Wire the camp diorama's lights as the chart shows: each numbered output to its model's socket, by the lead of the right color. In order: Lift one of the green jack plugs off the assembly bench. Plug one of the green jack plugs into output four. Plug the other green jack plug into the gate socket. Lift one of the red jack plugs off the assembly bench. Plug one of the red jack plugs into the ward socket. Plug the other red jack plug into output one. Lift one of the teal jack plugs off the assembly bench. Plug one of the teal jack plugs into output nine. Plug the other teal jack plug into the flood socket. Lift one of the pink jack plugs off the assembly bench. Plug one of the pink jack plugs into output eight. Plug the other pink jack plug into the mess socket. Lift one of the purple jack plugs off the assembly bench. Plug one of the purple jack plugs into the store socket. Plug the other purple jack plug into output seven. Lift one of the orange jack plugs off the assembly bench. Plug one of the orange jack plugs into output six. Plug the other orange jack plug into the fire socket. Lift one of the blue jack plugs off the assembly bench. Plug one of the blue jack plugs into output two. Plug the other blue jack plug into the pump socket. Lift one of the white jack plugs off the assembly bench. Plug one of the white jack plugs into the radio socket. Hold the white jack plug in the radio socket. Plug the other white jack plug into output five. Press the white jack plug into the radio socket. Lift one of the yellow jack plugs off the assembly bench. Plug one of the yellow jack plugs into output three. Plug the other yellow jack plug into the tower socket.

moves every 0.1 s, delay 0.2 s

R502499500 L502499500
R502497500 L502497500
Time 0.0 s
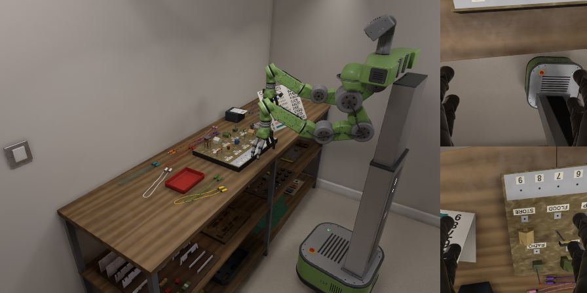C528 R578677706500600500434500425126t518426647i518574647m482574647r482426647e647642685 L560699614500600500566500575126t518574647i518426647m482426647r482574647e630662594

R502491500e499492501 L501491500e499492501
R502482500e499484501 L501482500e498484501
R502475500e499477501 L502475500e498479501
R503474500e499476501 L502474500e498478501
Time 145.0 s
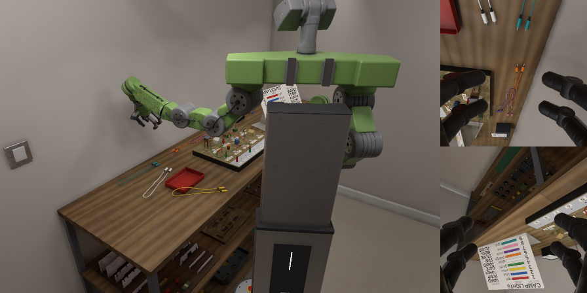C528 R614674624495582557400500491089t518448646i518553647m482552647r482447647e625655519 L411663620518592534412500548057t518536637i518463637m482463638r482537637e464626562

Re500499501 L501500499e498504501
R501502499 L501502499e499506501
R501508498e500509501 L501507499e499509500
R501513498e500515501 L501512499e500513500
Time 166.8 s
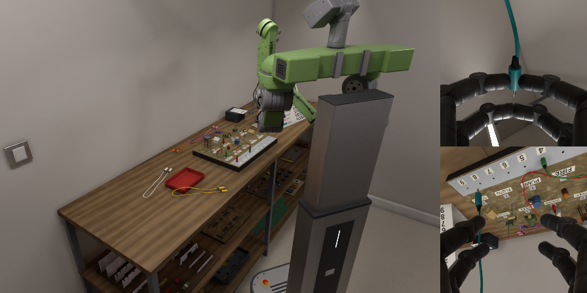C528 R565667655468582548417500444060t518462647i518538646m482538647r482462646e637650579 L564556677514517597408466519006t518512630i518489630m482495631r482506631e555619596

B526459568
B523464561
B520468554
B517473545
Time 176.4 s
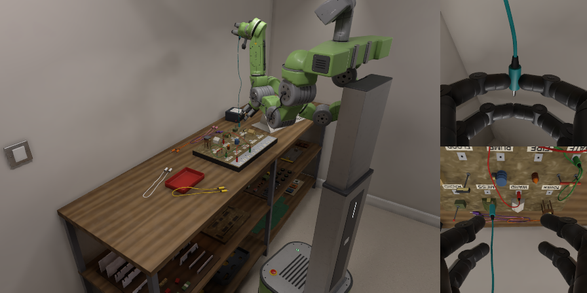C528 R539667663452582532444500417060t518462647i518538646m482538647r482462646e635650620 L530556683476517596407466483006t518512630i518489630m482495631r482506631e553619605

hold
hold
hold
hold
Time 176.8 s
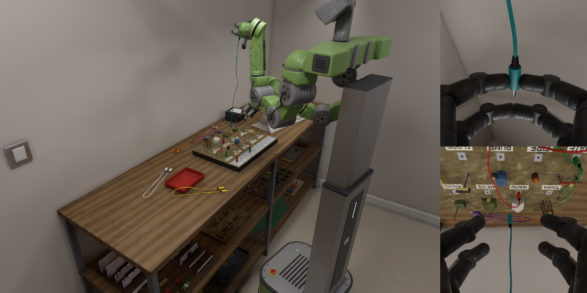C528 R539667663452582532444500417060t518462647i518538646m482538647r482462646e635650620 L530556683476517596407466483006t518512630i518489630m482495631r482506631e553619605

hold
hold
hold
hold
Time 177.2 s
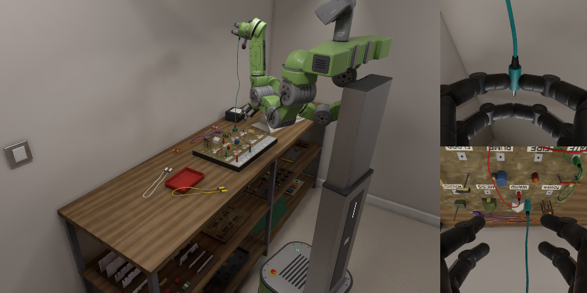C528 R539667663452582532444500417060t518462647i518538646m482538647r482462646e635650620 L530556683476517596407466483006t518512630i518489630m482495631r482506631e553619605

hold
hold
hold
hold
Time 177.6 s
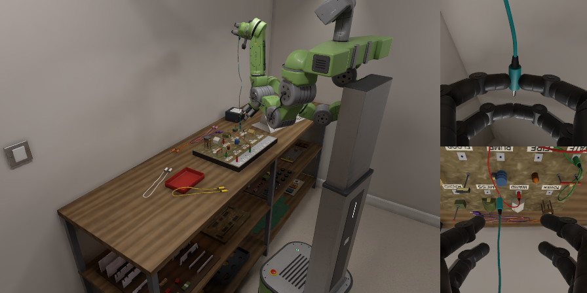C528 R539667663452582532444500417060t518462647i518538646m482538647r482462646e635650620 L530556683476517596407466483006t518512630i518489630m482495631r482506631e553619605

hold
hold
hold
hold
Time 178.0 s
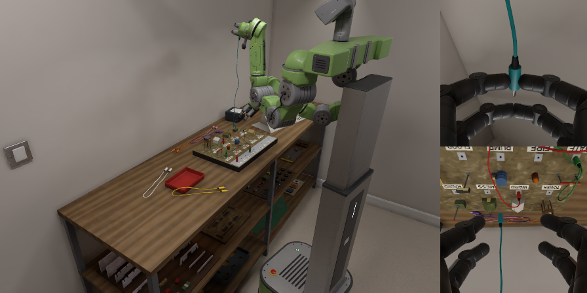C528 R539667663452582532444500417060t518462647i518538646m482538647r482462646e635650620 L530556683476517596407466483006t518512630i518489630m482495631r482506631e553619605

hold
hold
Li499505497
hold
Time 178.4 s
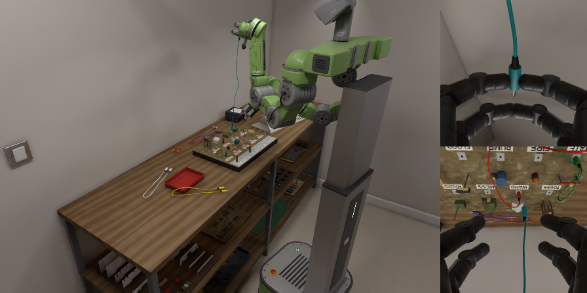C528 R539667663452582532444500417060t518462647i518538646m482538647r482462646e635650620 L530556683476517596407466483006t518512630i518489630m482495631r482506631e553619605

hold
hold
hold
hold
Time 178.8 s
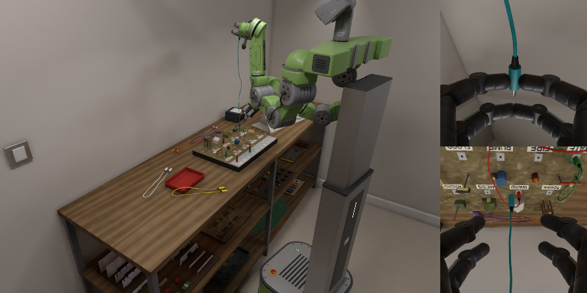C528 R539667663452582532444500417060t518462647i518538646m482538647r482462646e635650620 L530556683476517596407466483006t518512630i518489630m482495631r482506631e553619605

hold
hold
hold
hold
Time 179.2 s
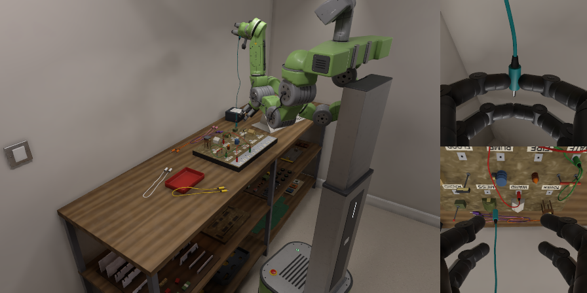C528 R539667663452582532444500417060t518462647i518538646m482538647r482462646e635650620 L530556683476517596407466483006t518512630i518489630m482495631r482506631e553619605

hold
hold
hold
hold
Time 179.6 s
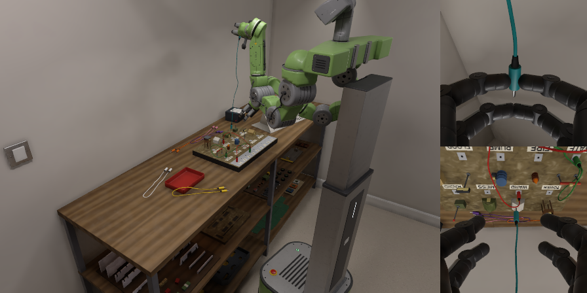C528 R539667663452582532444500417060t518462647i518538646m482538647r482462646e635650620 L530556683476517596407466483006t518512630i518489630m482495631r482506631e553619605

hold
hold
hold
hold
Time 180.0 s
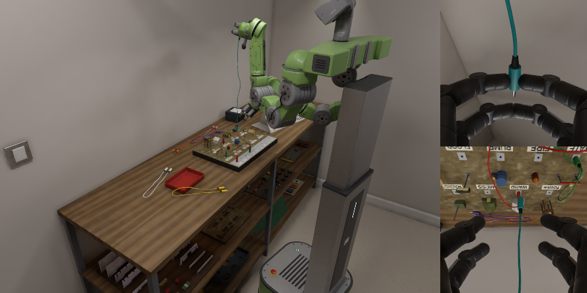C528 R539667663452582532444500417060t518462647i518538646m482538647r482462646e635650620 L530556683476517596407466483006t518512630i518489630m482495631r482506631e553619605

hold
hold
hold
hold
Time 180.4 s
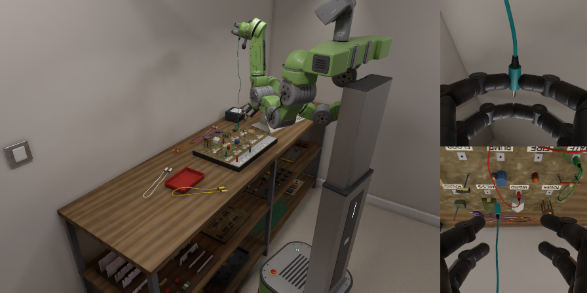C528 R539667663452582532444500417060t518462647i518538646m482538647r482462646e635650620 L530556683476517596407466483006t518512630i518489630m482495631r482506631e553619605

hold
hold
hold
Li499506497
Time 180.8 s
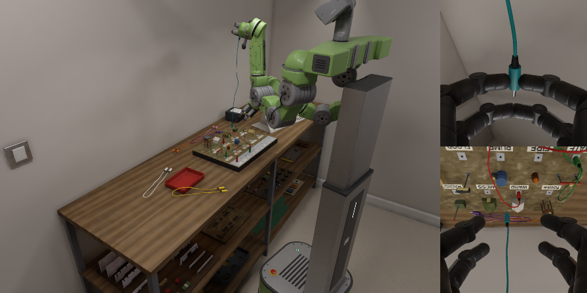C528 R539667663452582532444500417060t518462647i518538646m482538647r482462646e635650620 L530556683476517596407466483006t518512630i518489630m482495631r482506631e553619605

Li499505497
Li499505497
Li499505497
Li499505497
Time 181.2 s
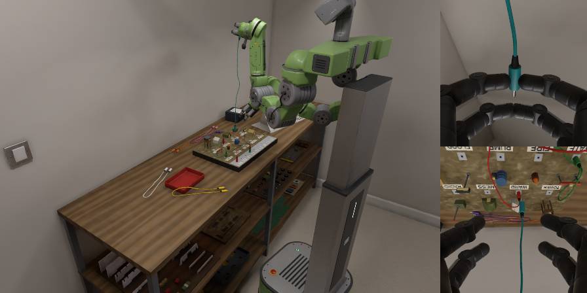C528 R539667663452582532444500417060t518462647i518538646m482538647r482462646e635650620 L530556683476517596407466483006t518512630i518489630m482495631r482506631e553619605

Li499505497
Li499505497
Li499505497
Li499505497
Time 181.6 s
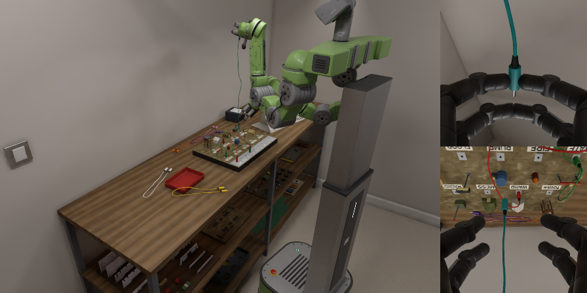C528 R539667663452582532444500417060t518462647i518538646m482538647r482462646e635650620 L530556683476517596407466483006t518512630i518489630m482495631r482506631e553619605

Li499505497
Li499505497
Li499505497
Li499505497
